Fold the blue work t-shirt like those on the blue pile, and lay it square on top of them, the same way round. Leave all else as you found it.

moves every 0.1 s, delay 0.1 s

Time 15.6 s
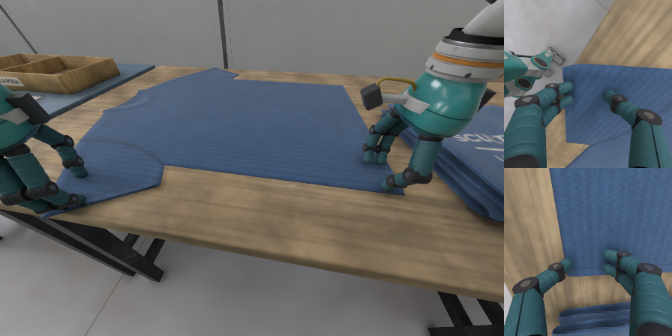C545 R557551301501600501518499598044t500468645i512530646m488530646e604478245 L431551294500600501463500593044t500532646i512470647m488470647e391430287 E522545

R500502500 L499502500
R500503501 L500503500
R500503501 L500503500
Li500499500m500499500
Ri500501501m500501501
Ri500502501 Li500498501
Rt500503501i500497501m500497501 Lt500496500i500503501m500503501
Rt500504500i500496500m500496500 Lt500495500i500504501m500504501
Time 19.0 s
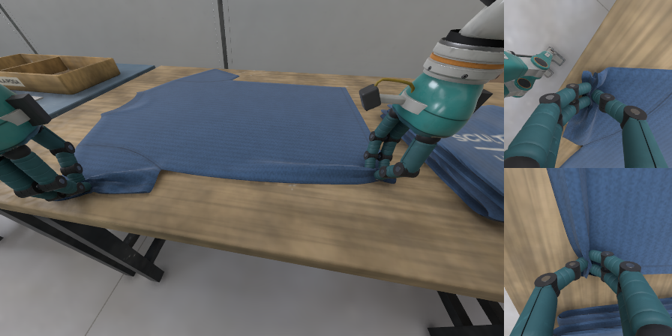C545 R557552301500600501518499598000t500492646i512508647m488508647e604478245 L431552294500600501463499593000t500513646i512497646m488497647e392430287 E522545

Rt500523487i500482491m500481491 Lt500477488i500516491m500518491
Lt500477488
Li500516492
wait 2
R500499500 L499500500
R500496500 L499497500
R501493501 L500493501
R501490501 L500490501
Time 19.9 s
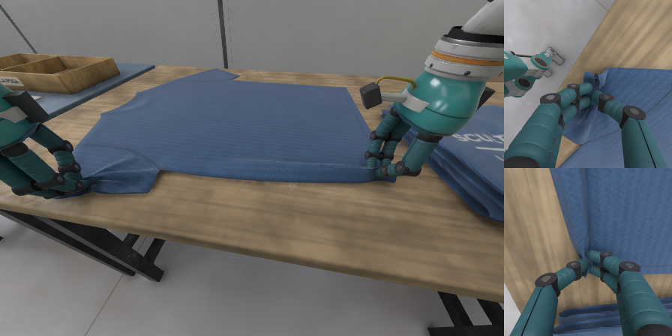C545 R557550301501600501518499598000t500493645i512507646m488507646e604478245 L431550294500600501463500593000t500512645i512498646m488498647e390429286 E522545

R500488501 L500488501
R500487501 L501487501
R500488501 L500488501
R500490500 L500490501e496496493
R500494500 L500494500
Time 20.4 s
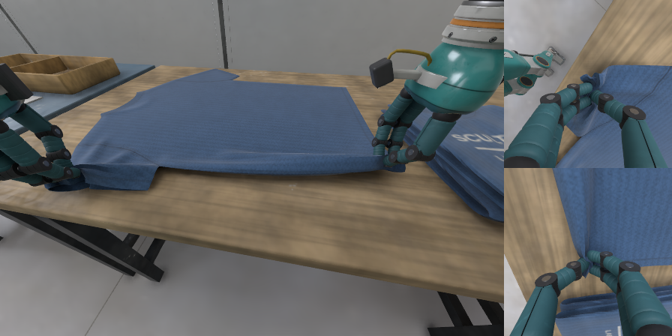C545 R557544302501600501518499598000t500493645i512507646m488507646e605474245 L431544295500600501463499593000t500512645i512498646m488498647e386427281 E522545

hold
hold
hold
hold
L500500500
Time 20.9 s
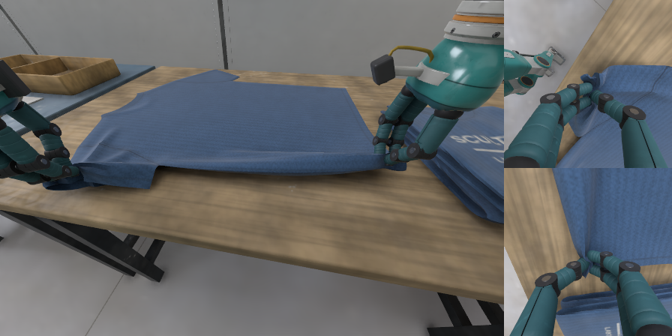C545 R557544302501600501518499598000t500493645i512507646m488507646e604474245 L431544295500600501463500593000t500512645i512498646m488498647e386427280 E522545

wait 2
L500500500
B498499500
B489497500
B474495500
B459492500
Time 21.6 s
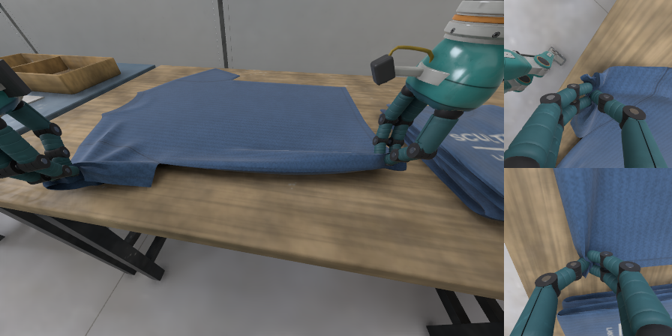C545 R557544301500600500518500598000t500494645i512507646m488507646e604474244 L431544295500600500463500593000t500512645i512498646m488498647e386427279 E522545

B449489500
B447489500
B452490500
B463492500
B479495500
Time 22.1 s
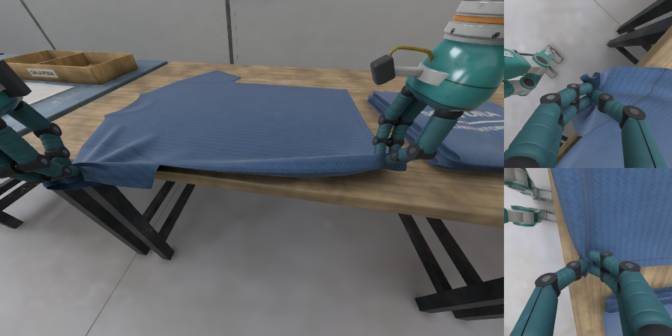C545 R557544302501600501518499598000t500494645i512507646m488507646e604475246 L431544295500600501463499593000t500512645i512498646m488498647e386428281 E522545

hold
hold
hold
hold
hold
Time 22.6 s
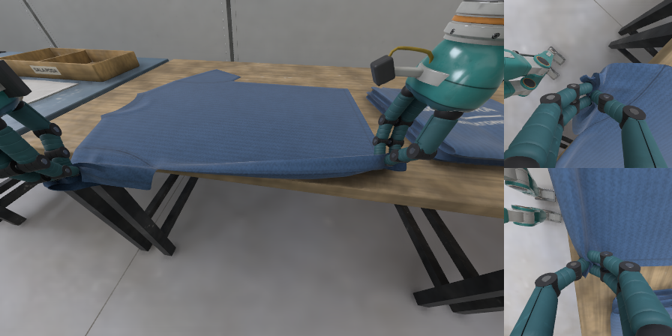C545 R557544302500600500518500598000t500493645i512507646m488507646e604474245 L431544295500600500463500593000t500512645i512498646m488498647e386427280 E522545

hold
hold
hold
hold
hold
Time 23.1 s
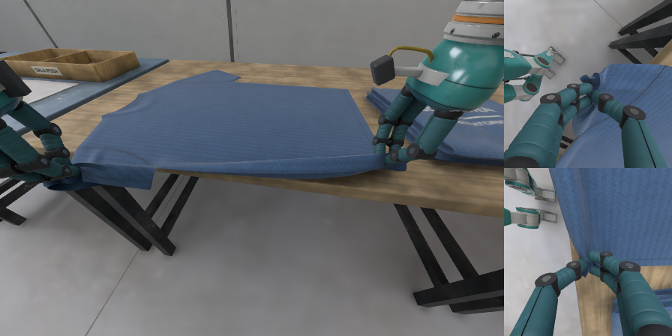C545 R557544302500600500518499598000t500493645i512507646m488507646e604475245 L431544295500600501463500593000t500512645i512498646m488498647e386427280 E522545

hold
hold
hold
R500497502499500500500 L500496501500501500500
R501494504498500500500 L500492503500502500500
R502491506497500501500 L501487505500504500500
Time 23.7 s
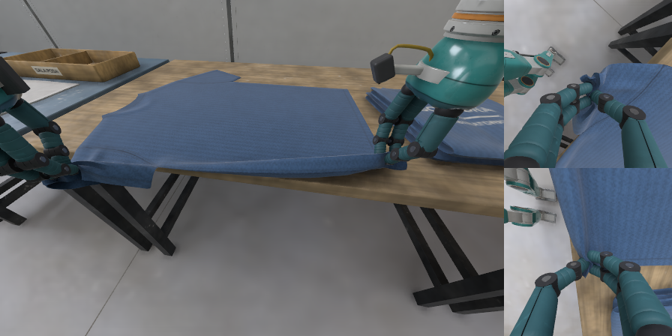C545 R557543302501600499518501598000t500493645i512507646m488507646e604474246 L431542296500600501464500593000t500512645i512498646m488498647e385427279 E522545

R502491507496500501500 L502484506500505500500
R503491509496500501500 L502481508500506501500
R502493510495500501500 L501481509499507501500
R502494510495500501500 L502482510499507500500
R502495511495500501500 L502484511500507500500
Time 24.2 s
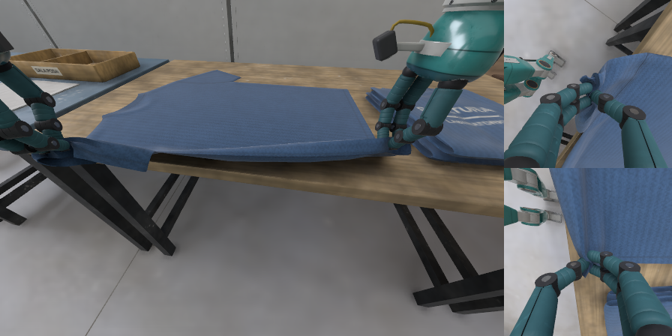C545 R558539306498600492518508598000t500493645i512507646m488507646e601472249 L432534299500600500474500596000t500512645i512498646m488498647e381426275 E522545

R501496510495500500500 L502485512500508500500
R502497510495500500500 L502485513500508500500
R502498510495500501500 L502487513500507500500
R501498509496500501500 L502489512500506500500
R500499507497500500500 L501492510500505500500
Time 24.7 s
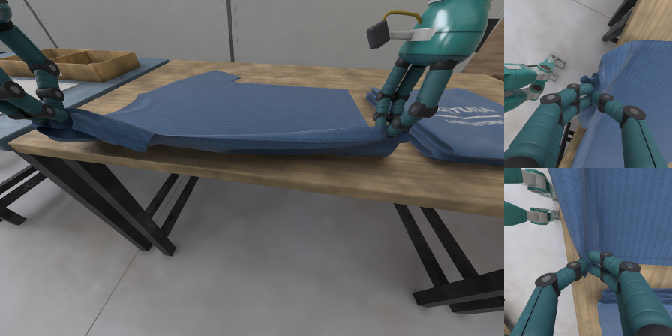C545 R559537312497598482518519597000t500493645i512507646m488507646e592472255 L433525306500600500488500599000t500512645i512498646m488498646e380426274 E522545

R500500505498500500500 L501494507500504500500
L501497503
L500499501
hold
R501500500500500500500
hold
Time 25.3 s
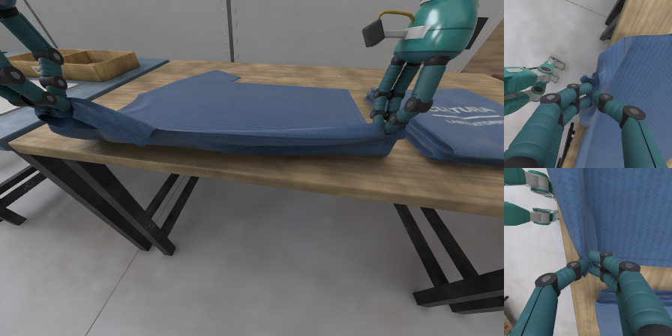C545 R559537313496598480517520596000t500493645i512507646m488507646e590472257 L434524308500600500492500600000t500512645i512498646m488498646e381425274 E522545

hold
hold
R500499500
L500499501
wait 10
R500500499 B502500500
R500500497 B503501500
